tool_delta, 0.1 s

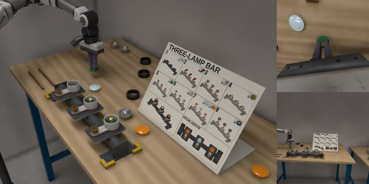R -218 643 1241, 0 100 -1, -78 0 62, 11. Base. Camera 711, 0 54 84, 100 1 0

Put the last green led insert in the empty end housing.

R503499498500500500489
